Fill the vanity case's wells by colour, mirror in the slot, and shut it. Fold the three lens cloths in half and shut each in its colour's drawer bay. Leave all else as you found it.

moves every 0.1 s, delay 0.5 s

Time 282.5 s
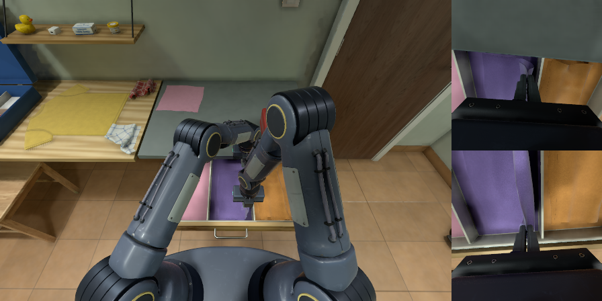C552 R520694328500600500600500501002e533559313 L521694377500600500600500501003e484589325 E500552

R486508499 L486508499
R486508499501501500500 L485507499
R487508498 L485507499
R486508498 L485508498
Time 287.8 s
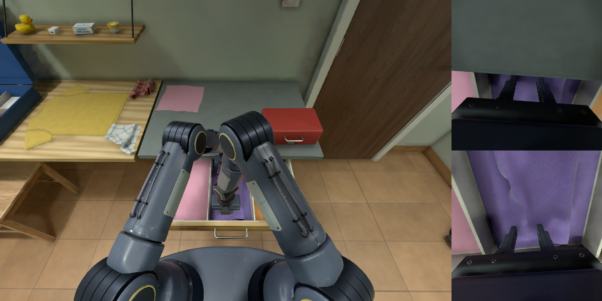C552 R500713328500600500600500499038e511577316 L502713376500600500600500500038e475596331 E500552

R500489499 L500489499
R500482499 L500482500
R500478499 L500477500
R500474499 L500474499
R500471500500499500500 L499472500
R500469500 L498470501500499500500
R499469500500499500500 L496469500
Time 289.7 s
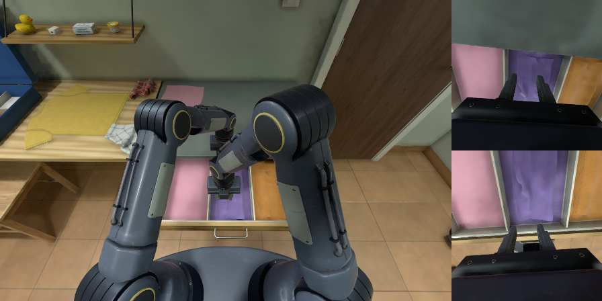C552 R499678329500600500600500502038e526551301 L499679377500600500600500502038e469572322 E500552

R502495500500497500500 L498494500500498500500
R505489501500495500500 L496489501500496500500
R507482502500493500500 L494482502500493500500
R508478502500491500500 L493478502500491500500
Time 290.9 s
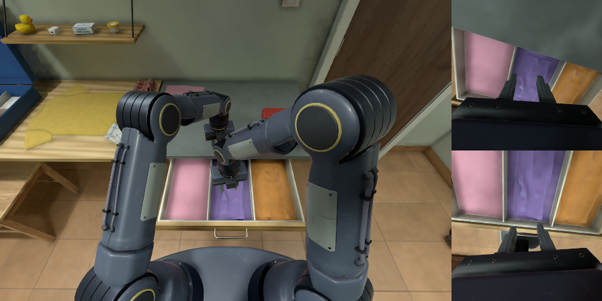C552 R503662331500600500597500522038e537544295 L494662379500600500597500523038e465564318 E500552

R513499520500483500500 L489498506500484500500
R513499520500483500500 L488499505500483500500
R513499521501483500500 L488499503500483500500
R513499521501483500500 L490499503500483500500
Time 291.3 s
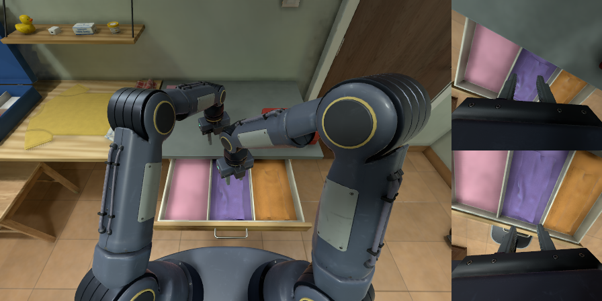C552 R508656336500600500591500542038e545542295 L489655381500600500591500542038e464562316 E500552

R512499522500483500500 L490499503500483500500
R510499524500483500500 L491500502500483500500
R510500524500483499500 L491500501500483500500
R509501523500484500500 L492499501500484500500
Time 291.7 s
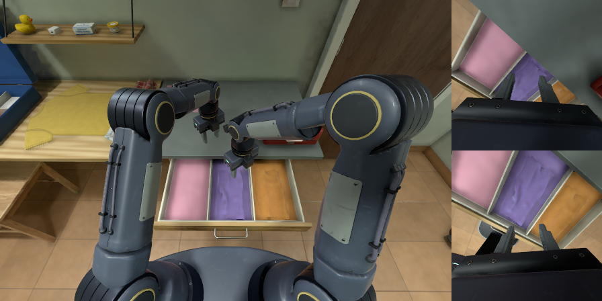C552 R514655346500600500576500565046e551545299 L484655384500600499577501564046e463562316 E500552

R508500524501484500500 L493499501500484500500
R508499525501483500500 L494499500500483500500
R507499525500483500500 L495499499500483500500
R507500525500483500500 L495499499500483500500
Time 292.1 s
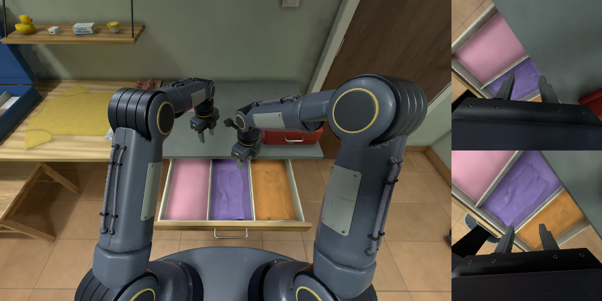C552 R519655354500600500561500580046e554548303 L480655385500600499561501579046e463562316 E500552

R506499526500483500500 L497499499501483500500
R505499526501484500500 L497500498501483500500
R503498523501486500500 L498499498500486500500
R502499519501488500500 L498499498500488500500
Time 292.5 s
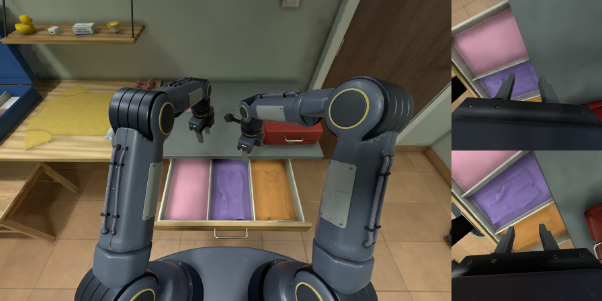C552 R522655365500600500540500592046e556552309 L478655386500600499540501592046e463562316 E500552

R501499514500491500500 L500499498500491500500
R502499509500494500500 L500499498500494501500
R501499504
L499500499500499500500
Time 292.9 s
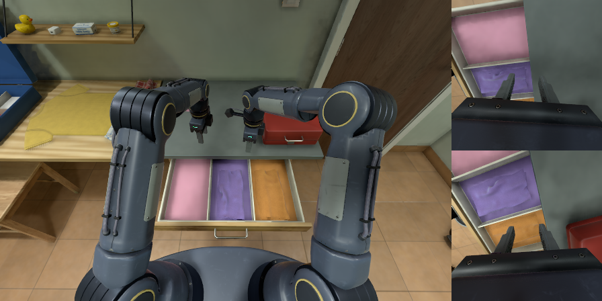C552 R524655376500600500518500598046e558558315 L476655385501600500517500598046e464562315 E500552

hold
hold
hold
B504503500
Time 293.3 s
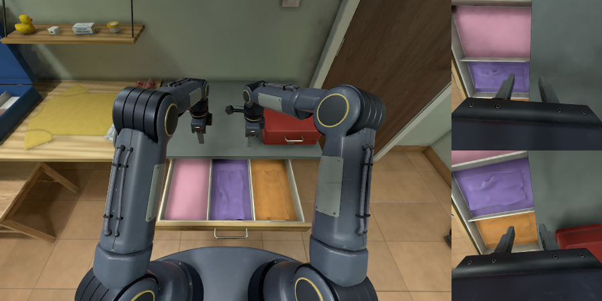C552 R525655381500600500506500600046e558563319 L476655385500600499506501600046e466561315 E500552

B510509500
B517517500
L498500500 B524523500
B531529500
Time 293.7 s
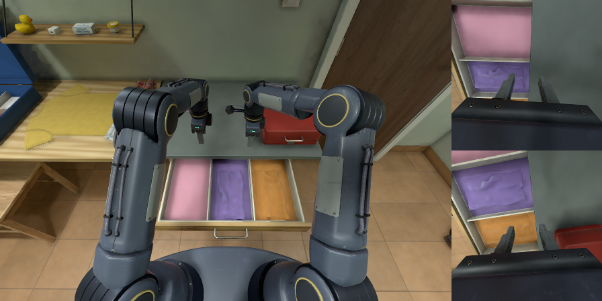C552 R525655381500600500506500600046e558563319 L476655385500600499506501600046e466562315 E500552

B538535500
B543540500
B547544500
B551548500
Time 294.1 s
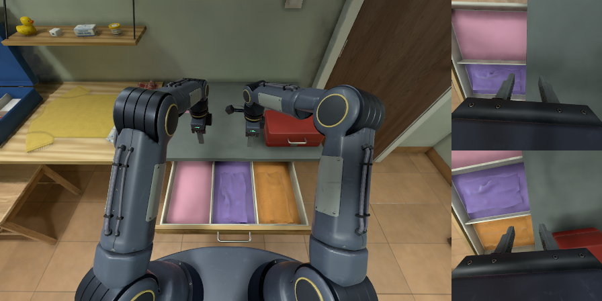C552 R525655382500600500506500600046e558563318 L476655386500600499506501600046e466562315 E500552

R499499499 B553550500
B553550501
B553550501
B553550500
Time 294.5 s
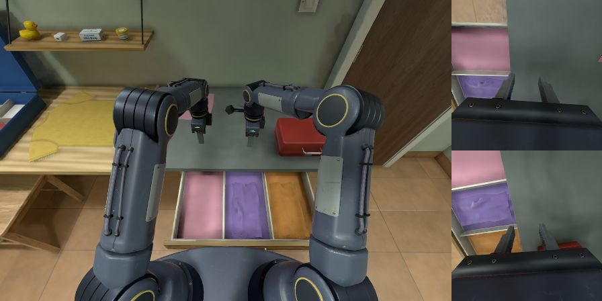C552 R525655382500600500506500600046e560563317 L476655386500600499506501600046e468562313 E500552

B551548500
B547544500
B542539500
B537535500
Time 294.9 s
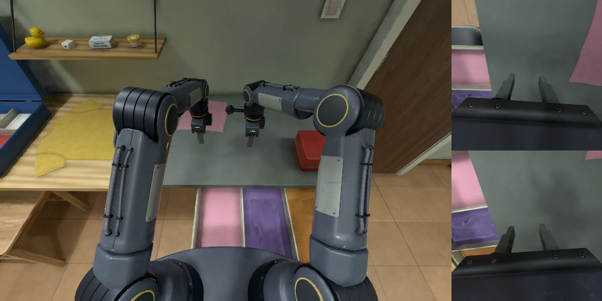C552 R525655381500600500506500600046e560563316 L476655385500600499506501600046e468562312 E500552

B531529501
B525523501
B518516500
B510509500
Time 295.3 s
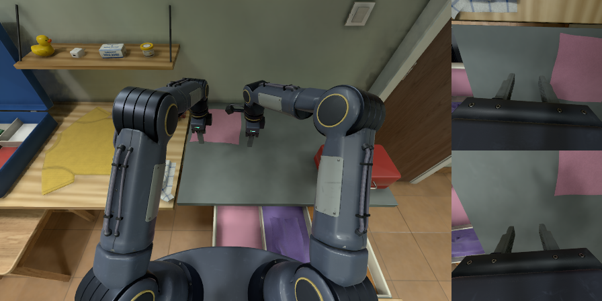C552 R525655381500600500506500600046e558563318 L476655385500600499506501600046e466561315 E500552

hold
hold
hold
hold
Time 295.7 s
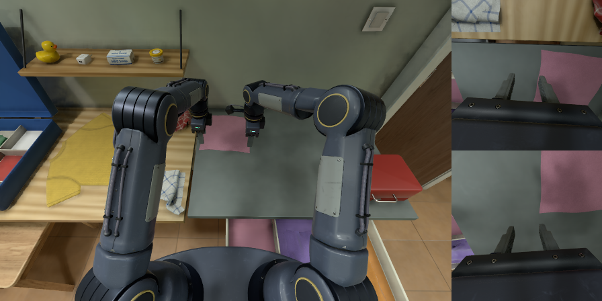C552 R525655381500600500506500600046e559563317 L476655385500600499506501600046e467561313 E500552

hold
hold
hold
R500504503 L500504503
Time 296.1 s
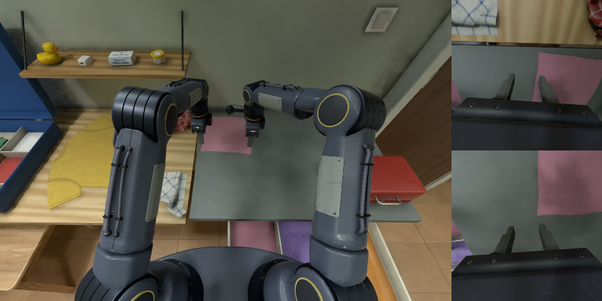C552 R525655381500600500506500600046e558562319 L476654385500600499506501600046e465561315 E500552

R500510508 L500510508
R501518514 L500517514
R501521517500501500500 L500520517500501500500
R501523519 L500522518
R501522518 L501521518
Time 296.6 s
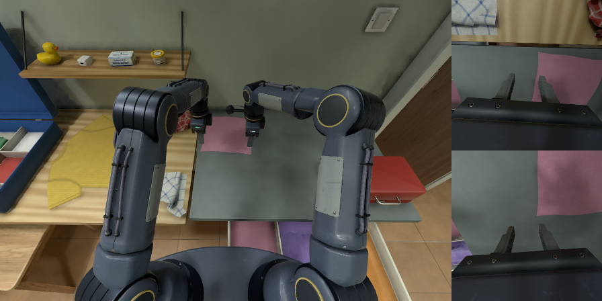C552 R525655381500600500506500600046e558563319 L476655385500600499506501600046e466561315 E500552

R501522518 L501521518
R501522518 L501522519501501500500
R501522517501501500500 L501523517
R501523514 L500525515
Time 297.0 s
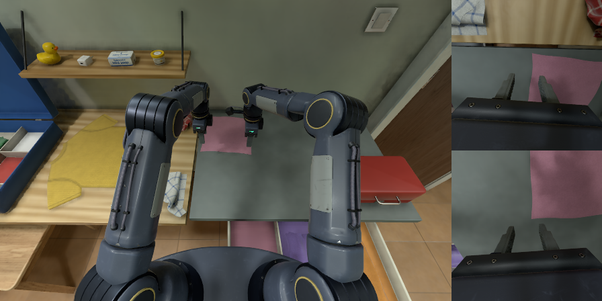C552 R525664389500600499507501600046e555572325 L476663392500600499507501600046e466571322 E500552

R500524509 L500525510
R500526505 L499527507
R500525502 L500525503
R500522500 L500523500
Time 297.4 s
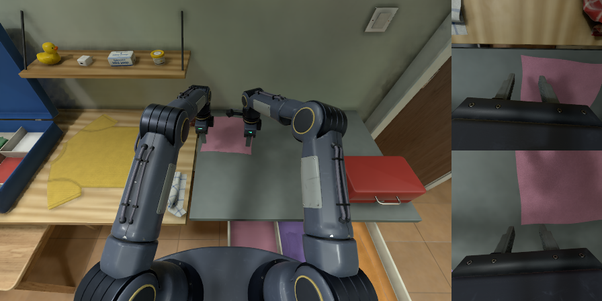C552 R526673396500600500507500600046e553582330 L476673400500600499508501600046e467584328 E500552

R500516499 L501517499
R500511499 L500512499
R499505499
R499502498 L500501499
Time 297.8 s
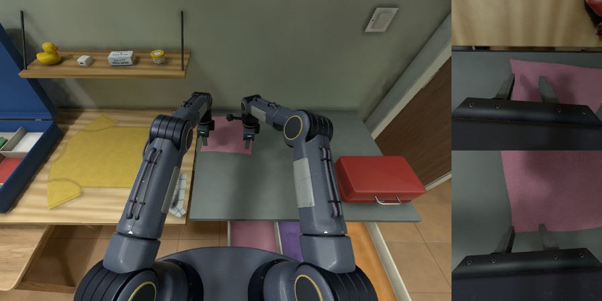C552 R526683399500600500508500600046e551589333 L476682404500600499508501600046e467592331 E500552

hold
hold
hold
R500500499 L499501499
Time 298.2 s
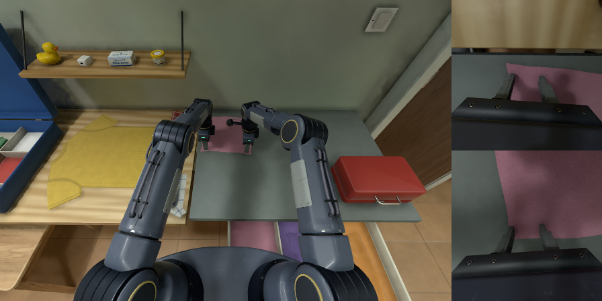C552 R526689399500600500508500600046e551594334 L476689404500600499508501600046e467598332 E500552

R500502499 L499503499
R500504499 L500504499
R500504499 L500503499
R500505499 L500504499
hold
R500504499
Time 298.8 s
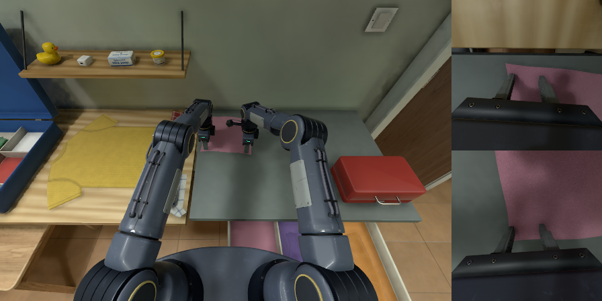C552 R526689399500600500508500600046e550594334 L476689404500600500508500600046e467598333 E500552

L500505498
R500503499 L500504498
hold
hold
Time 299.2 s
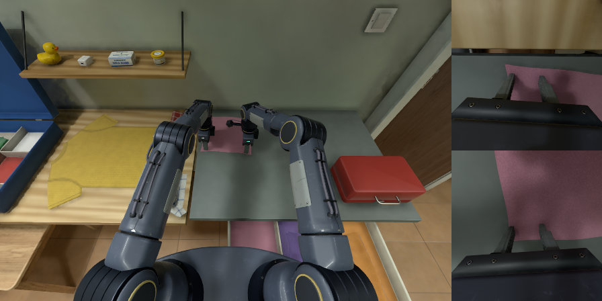C552 R526690400500600500508500600046e550595335 L476690405500600500508500600046e467600333 E500552

hold
hold
R500503499500500500493 L500503499500500500495
hold
hold
R500503499500500500504 L500504498
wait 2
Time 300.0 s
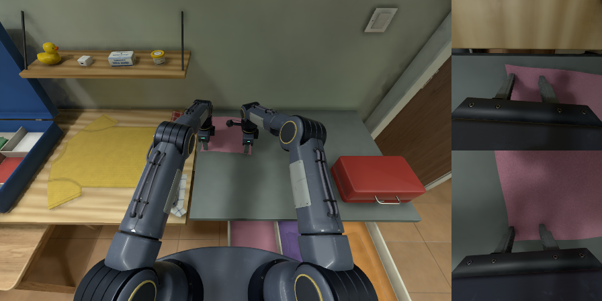C552 R526690400500600500508500600046e550595335 L476690405500600500508500600046e467599333 E500552

R500503499500500500495 L500504498500500500494
hold
hold
hold
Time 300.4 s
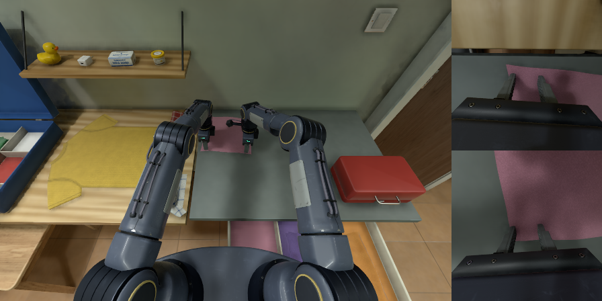C552 R526690400500600500508500600040e550595335 L476690405500600500507500600042e467599333 E500552

R500503498500500500494 L500503498500500499494
hold
R500504498500500500495 L500504499500500500494
hold
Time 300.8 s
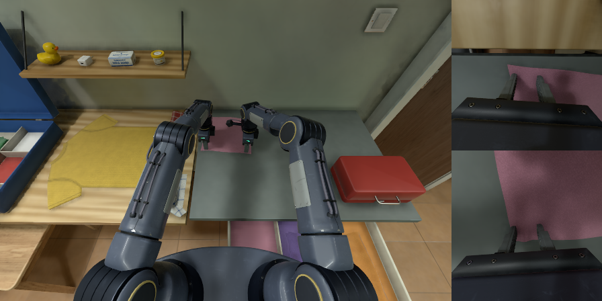C552 R526690400500600500508500600037e550596335 L476690405500600500508500600037e467599333 E500552

R500503499500500500493 L500504499500500500494
hold
R500503499500500500495 L500504498500500500494
hold
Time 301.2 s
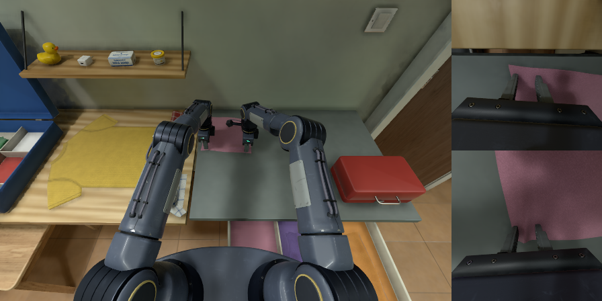C552 R526690400500600500508500600028e550595335 L476690404501600500508500600028e467599333 E500552

R500504498500500500494 L500503498500500500494
hold
R500503498500500500495 L500504499500500500496
hold
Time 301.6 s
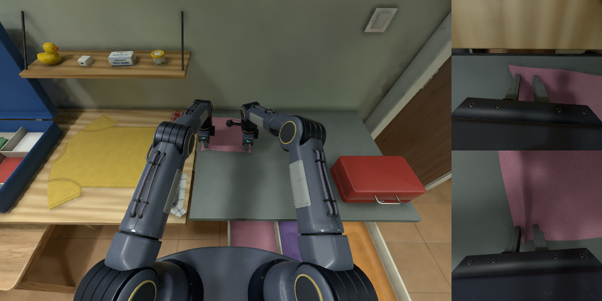C552 R526690400500600500508500600019e550596335 L476690405500600500508500600019e467599333 E500552

R501503499500500500497 L500504499500500500496
hold
hold
hold
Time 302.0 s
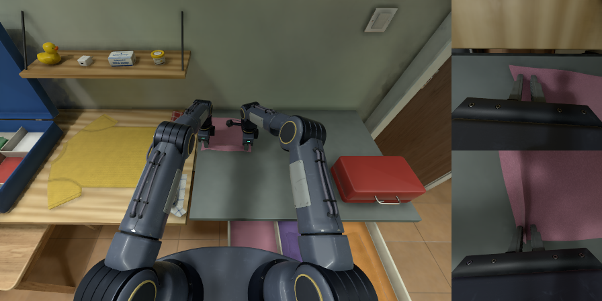C552 R525690400500600500508500600009e550595335 L476690405500600500508500600011e467599333 E500552

R501504500
hold
R501503500
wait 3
L500503498
hold
hold
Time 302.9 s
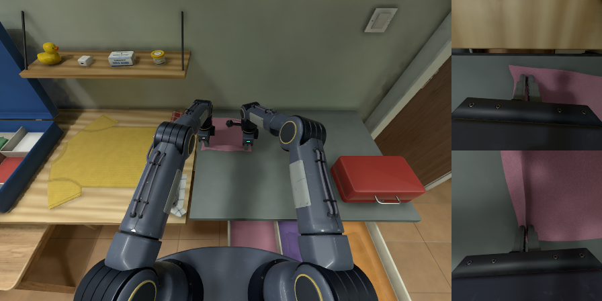C552 R525690400500600500508500600005e550595335 L476690405500600500508500600004e467600334 E500552

L500504499500500500495
hold
hold
hold
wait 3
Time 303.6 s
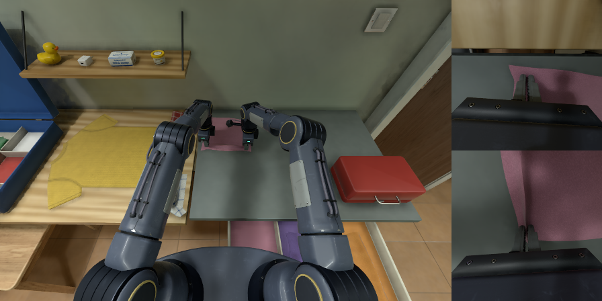C552 R526690400500600500508500600005e550595335 L476690405500600500508500600004e467599333 E500552

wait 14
L500503498
hold
L500504498
hold
hold
hold
hold
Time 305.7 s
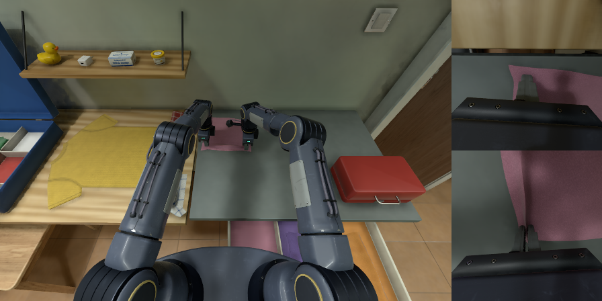C552 R525690400500600500508500600005e550595335 L476690405500600500508500600000e467600333 E500552

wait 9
L500505498
hold
L500504498
hold
hold
hold
hold
hold
hold
hold
L500500499
L500501499500500500540
L500500499500500499540
L500497498500500499540
L500496500500500500540
L500495502500500500540
L500497503500500500531
L500498503
L501498502
L500498502
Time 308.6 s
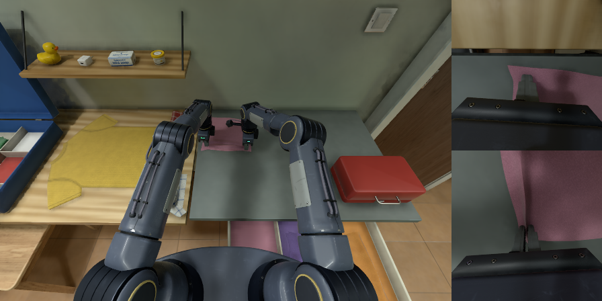C552 R526690399500600499508501600005e550595335 L476690404501600500508500600008e467599333 E500552

hold
hold
hold
L501501498
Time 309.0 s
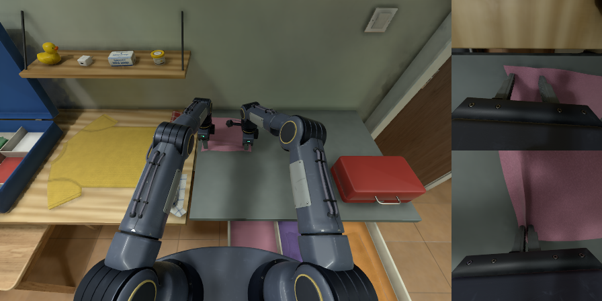C552 R526690399500600499508501600005e550595335 L476689406501600500508500600046e466601333 E500552

L501503498
L501503498
hold
L500500499
hold
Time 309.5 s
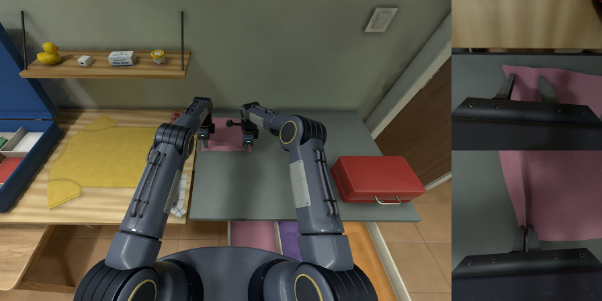C552 R526690399500600499508501600005e550595335 L476688406501600499508500600046e466601334 E500552

hold
L500501499
L500503499
L500504499
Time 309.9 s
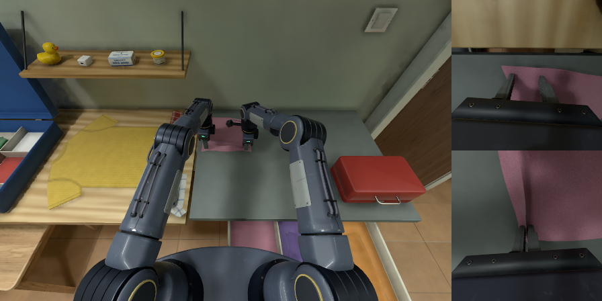C552 R526690399500600499508501600005e550595335 L477689406501600500508500600046e467602334 E500552

L499505499
hold
hold
hold
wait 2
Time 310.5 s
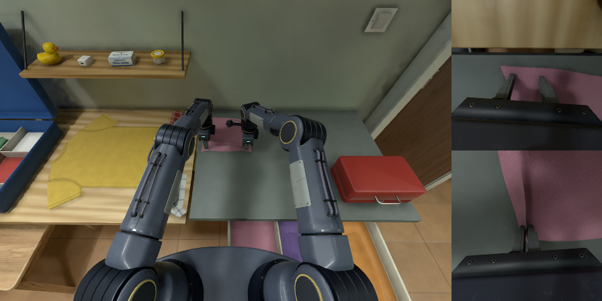C552 R526690400500600500508500600005e550595335 L477690406501600500508500600046e467602334 E500552

L500504499
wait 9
L499504499500500500494
hold
hold
hold
hold
hold
L500504498500499500494
hold
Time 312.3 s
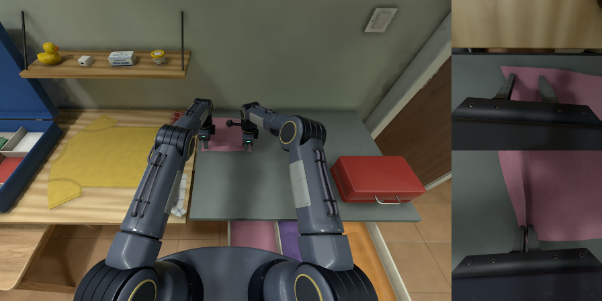C552 R525690400500600500508500600005e550595335 L477690407500600499508501600046e467603334 E500552

L500504498500500500500
hold
L500504498500500500495
hold
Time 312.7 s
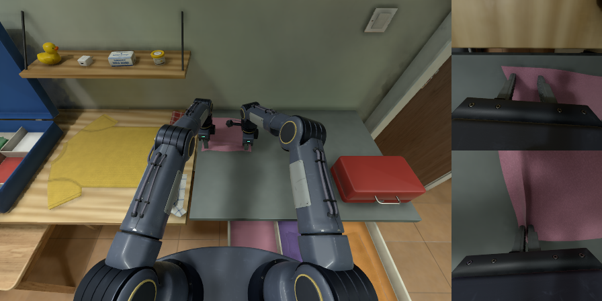C552 R525690400500600500508500600005e550595335 L477690407501600500508500600041e467603334 E500552

hold
hold
L500504499500500500494
hold
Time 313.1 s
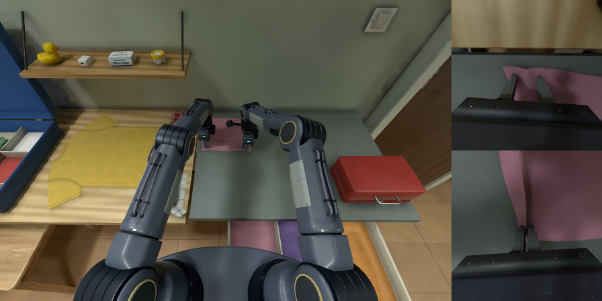C552 R526690400500600500508500600005e550595335 L477690407500600500508500600036e467603334 E500552

hold
hold
L499505499500500500494
hold
L499504498
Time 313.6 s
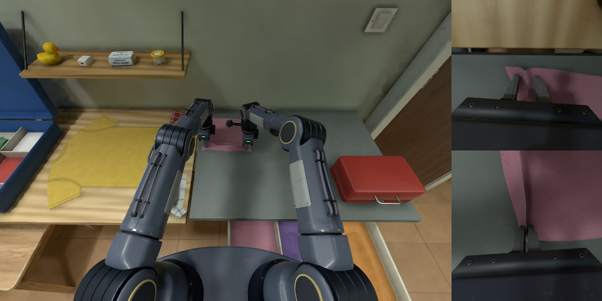C552 R526690400500600500508500600005e550595335 L477690406500600500507500600027e467603334 E500552

hold
L500504499500500500495
hold
hold
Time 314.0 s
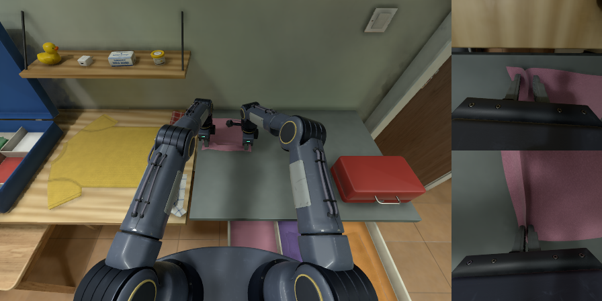C552 R525690400500600500508500600005e550595335 L477690407500600499508501600023e467603334 E500552

hold
L499504499500500500494
hold
hold
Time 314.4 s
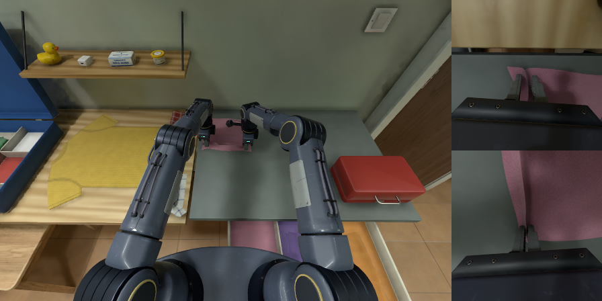C552 R526690400500600500508500600005e550595335 L477690407500600499508501600019e467603334 E500552

hold
L499504498500500500495
hold
hold
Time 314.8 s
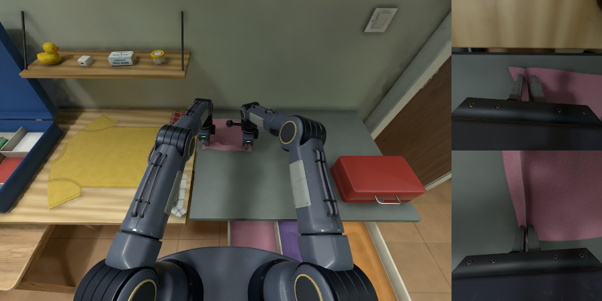C552 R525690400500600500508500600005e550595335 L477690407500600499508501600014e467603334 E500552

hold
L499505498500500500497
hold
L500504498
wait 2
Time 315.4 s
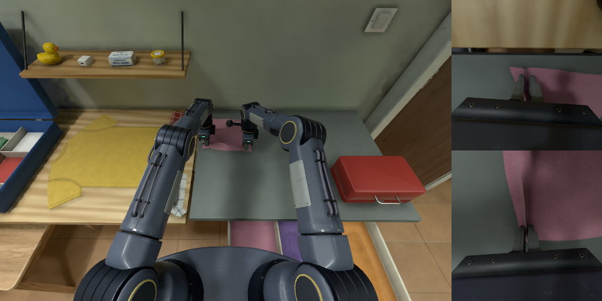C552 R525690400500600500508500600005e550595335 L477690407500600500508500600009e467603334 E500552

L499505498
hold
L499504498
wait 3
L499505498
hold
hold
L499504498
hold
hold
L499505498
hold
L499504498
hold
hold
L499505498
hold
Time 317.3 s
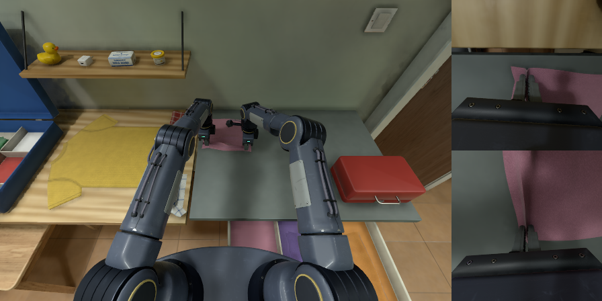C552 R525690400500600500508500600005e550595335 L477690407500600500508500600005e467603334 E500552

hold
L499504498
hold
hold
hold
L499505498
hold
hold
L499504498
hold
hold
hold
L499505498
hold
hold
L499504498
hold
hold
hold
L499505498
hold
hold
L499504498
hold
hold
hold
L499505498
hold
hold
L499504498
hold
hold
hold
L499505498
hold
hold
L499504498
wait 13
R501498500 L500499498
R501492501501501500500 L500494498500501500500
R500485501501502500495 L500486498500501500495
R499478500 L500477499
R500474500500501500500 L500473499500501500500
R500471501 L499473499
R500472500500501500500 L499473499500501500500
R499472499500501500500 L499472498500501500500
R500473498500501500500 L500472498
